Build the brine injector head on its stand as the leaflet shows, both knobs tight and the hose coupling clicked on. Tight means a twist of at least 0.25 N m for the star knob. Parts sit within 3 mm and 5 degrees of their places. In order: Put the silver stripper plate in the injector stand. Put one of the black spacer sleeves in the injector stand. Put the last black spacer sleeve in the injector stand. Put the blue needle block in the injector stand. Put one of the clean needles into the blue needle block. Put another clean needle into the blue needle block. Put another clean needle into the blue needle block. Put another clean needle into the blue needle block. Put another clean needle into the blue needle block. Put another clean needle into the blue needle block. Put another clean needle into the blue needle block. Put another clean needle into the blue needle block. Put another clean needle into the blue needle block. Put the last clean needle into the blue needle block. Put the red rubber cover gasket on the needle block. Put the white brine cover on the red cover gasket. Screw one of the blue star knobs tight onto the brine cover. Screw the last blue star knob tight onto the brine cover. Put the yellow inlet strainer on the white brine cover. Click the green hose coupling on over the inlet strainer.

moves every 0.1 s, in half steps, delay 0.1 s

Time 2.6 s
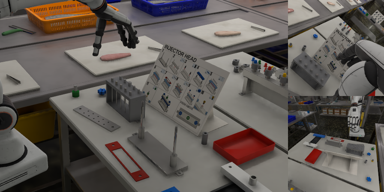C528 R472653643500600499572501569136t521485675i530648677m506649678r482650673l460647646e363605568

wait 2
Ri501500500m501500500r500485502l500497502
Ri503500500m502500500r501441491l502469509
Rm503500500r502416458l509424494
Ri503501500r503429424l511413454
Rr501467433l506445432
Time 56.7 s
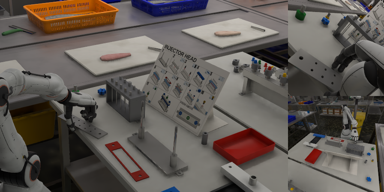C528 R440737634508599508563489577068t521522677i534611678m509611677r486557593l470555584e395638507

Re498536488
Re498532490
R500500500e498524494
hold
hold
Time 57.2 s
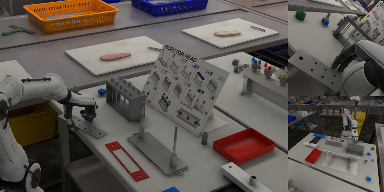C528 R440737634508599508563489577068t521522677i534611678m509611677r486557593l470555584e394648504

hold
hold
hold
R501502497502500499500
R499502498503500497500
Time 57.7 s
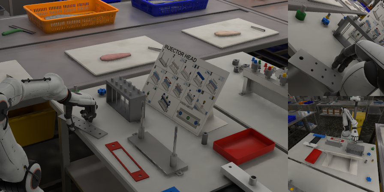C528 R440737634508599508563489577068t521522677i534611678m509611677r486557593l470555584e394648504

R499500498503500497500
R499500498
hold
hold
hold
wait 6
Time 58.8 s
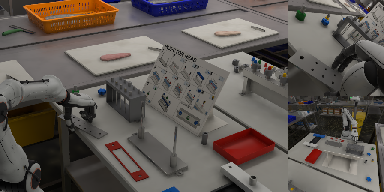C528 R439737634510599510563486576068t521522677i534611678m509611677r486557593l470555584e394648503

R502500499
R504500500 B499500500
R507500506 B496500500
R510498509 B493500500
R513498512502500499500 B490500500
R516498515 B488500500
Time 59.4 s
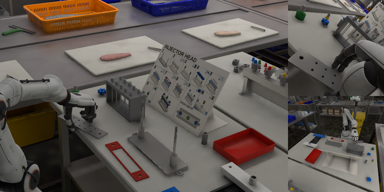C528 R440737634510599510563486576068t521522677i534611678m509611677r486557593l470555584e393647504

R518500514 B487500500
R521498516 B486500500
R522498517 B486500500
R519498516 B486500500
R518500514 B488500500
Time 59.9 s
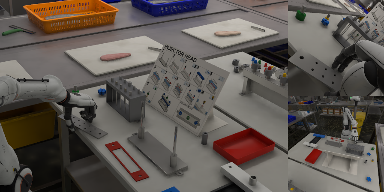C528 R439737634510599510563486576068t521522677i534611678m509611677r486557593l470555584e388645506

R516498513 B490500500
R512500510 B492500500
R508498505 B494500500
hold
hold
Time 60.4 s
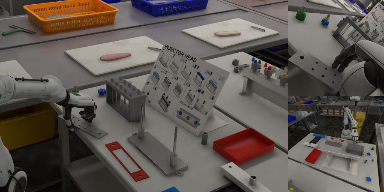C528 R439737634510599510563486576068t521522677i534611678m509611677r486557593l470555584e385644507

hold
R500500500502500499500
R499500498505500496500
R501504497507502495500
R501506497507502495500
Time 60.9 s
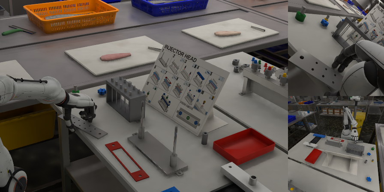C528 R439738634512599512563483576068t521522677i534611678m509611677r486557593l470555584e385644506

R499506498
R499504498
hold
hold
R499502498m501500501
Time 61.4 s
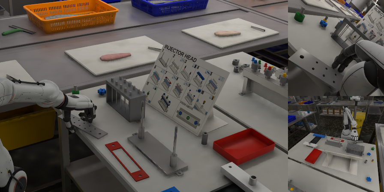C528 R439739634514598515563480575068t521522677i534611678m509611677r486557593l470555584e385644505

R499502496
R496502495
R495502493
R495502493
Rm500498500
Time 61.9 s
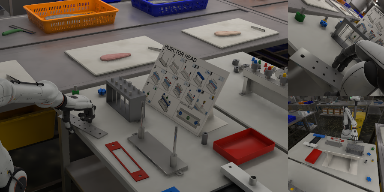C528 R439739633514598515563480575069t521522677i534612678m510613678r486557593l470555584e384645504

R499502496m499497500
Ri500498501
hold
Rm500496499
Rt500503500i500499500m500498499
Rt500505500m500499499
hold
Rt500504500i500499499
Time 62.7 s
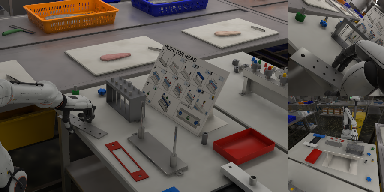C528 R438739633514598515563480575066t522525677i534613679m509613678r486557593l470555584e384645503

Rt500504500m500499500
Ri500499500m500499500
Rt500503500i500499500m500499500
Rt500503500i500499500m500499500
Rt500503500m500499500
Rt499503500i500499500m500499500
Rt499503500m500499500
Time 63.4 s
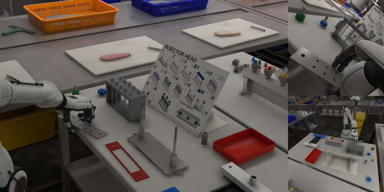C528 R438739633514598515563480575060t522532677i534614678m509613678r486557593l470555584e384645503

Rt500503500m500499500
Rt500503500i500499500m500499500
Rt500503500m500499500
Rt500503500m500499500
Rt500503500m500499500
Rm500499500
Rt500503500
Rt500501499i500498500m500498500
Rt500504499i500496500m500497500r500501498l501500498
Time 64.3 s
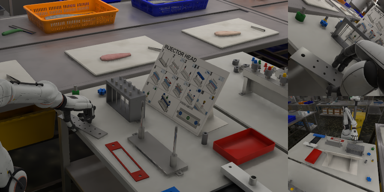C528 R438739632514598515563480575054t522539677i534614678m509613678r486557593l470555584e384645503

Rm500496500r500501496l501501497
Rl501501497
Rr500500497l500501497
hold
Rr500500498
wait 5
R500500500
R499496498
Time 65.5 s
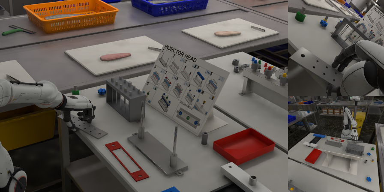C528 R438739633514598515563480575052t522539676i534612678m509612678r486558588l470557580e384645503

R499494498
R500494500t500504499m500497499
R500494500i499497500
R500492500t500504499
R501492502m500499500
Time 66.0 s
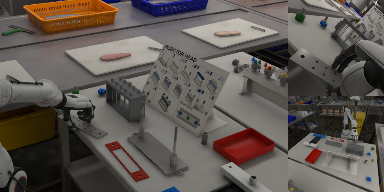C528 R438737632513598514563480575048t522540676i533610678m509609677r486558588l470557580e384645502

R503492501t500505499i500499500m500498500l500500499
R502492499t500506499i500498500r500501498
R502492499t501507499m500498500l500500498
R502496499t500505499r499501498
Rt500503499r499500500l501500500
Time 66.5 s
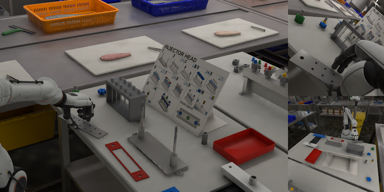C528 R438735633513598514563480575042t522544676i533607678m509607677r486558586l469557578e384645502

Ri500499500m500499500
Rt500502500r500500501
Rr500500501
Rl500500501
Rt500503499m500499500
Ri500499499
hold
Rt500503500i500499500l501500500
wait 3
Rm500499500
Rt500503499
hold
Ri500499500
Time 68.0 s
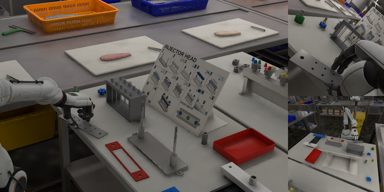C528 R438735632513598514563480575037t522546676i533605678m509604677r486558587l470557579e384645502

hold
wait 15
R504488500497498503500
R506476500493496505500
R509464496488492509500t500502500r500500501
R511462489485490512500t500502500i500499500m500499500
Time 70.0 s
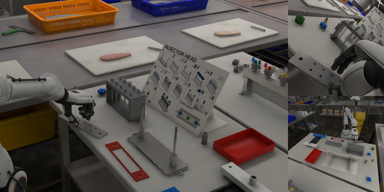C528 R439732632511599511562485577035t522548675i533604678m509604677r486558587l470557579e384645502

R519470476489488511500t499496502i501497500m500498501r500499506l500499505
R527484460492486507500t499498501i501496500m500497501r500499506
R532494449495486504500i501496500m500496500
R536496443494488502500t500502500i500496500m500495500
R536498442494488502500i500496500m500495500
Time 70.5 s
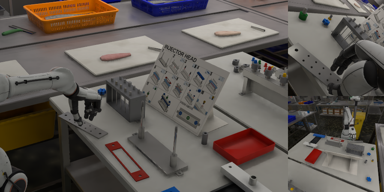C528 R445727623503600503553496585032t521547676i534599678m509600678r486557594l469556584e379646503

R536498443494488502500i500496500m500496500
R530500454494490502500t500502500i500496500m500495500
R522500468494492502500t500502500i500496500m500495500
R511500483t500502500i500496500m500495500
Rt500502500i500496500m500495500
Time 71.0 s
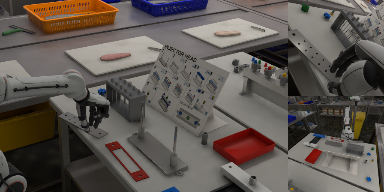C528 R452727611500600500544500590022t521550676i534593678m509593678r486557594l469556584e372646505

Rt500502500i500496500m500495500
R502498499t500503500i500496500m500495500
Ri500496500m500495500
Rt510506500i501508502m500500501
Rt543521492i504539502m501521508r500496511l501499504
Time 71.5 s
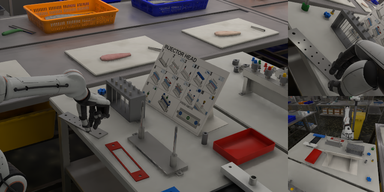C528 R453727610500600499545501590012t522553676i534587678m509585678r486557594l469556584e372646505

Rt564544474i505588484m501570505r497521558l498504531
Rt558563452i503594467m498613479r489588575l487542561
Rt522570441i499569463m496602462r490638538l474604542
Rt493554451m496559464r492626485l476608507
Rt491525476l484570479
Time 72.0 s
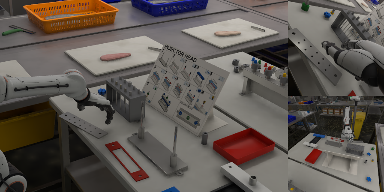C528 R453727610500600499545501590049t596629620i538695647m507705658r475665667l451627648e372646505

Rt493506495i497494506m499500500r500518485l498520486
Rt498486511i489459530m499462524r501484513l500499501
Rt487467519i487412539m500387521r504423530l505464519
Rt472447516i491387525m502359467r509369495l517407506
Rt456437498i498411505m503396437r510380439l522396464
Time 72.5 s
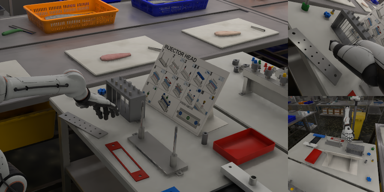C528 R453727610500600499545501589000t576623623i524637680m505633678r477652669l448646642e372646505

Rt463453490i502455495m502461443l515430444
Rt476471493i501487497m501494479l509479453
R500500500t488489495i500496499r501498490l504499481
Ri500496499m501500494r500501493l502500493
R500502500t498498498i500497499l501500497
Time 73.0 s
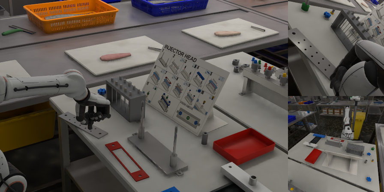C528 R453727610500600499545501589000t532564616i524570678m508562611r486556599l468555587e372646505

R502506499t498499498
R502514499
R500520500
R500524500
R502524499
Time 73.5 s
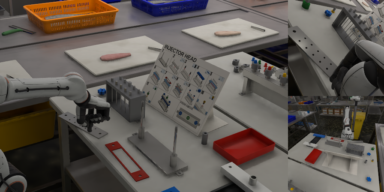C528 R453730610500600499545501590000t530563614i525567677m509562606r486557594l469555585e373646506

R502524499
R502522499
R505518502
R512508510
R518502514
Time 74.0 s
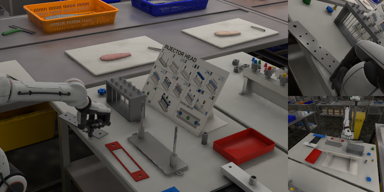C528 R454736611500600499545501590000t530563614i525567677m509562606r486557594l469555585e374645507

R520498514502500499500
R520498514504500499500
R519500516
R520500518503500497500i499504501
R518500519i499505502
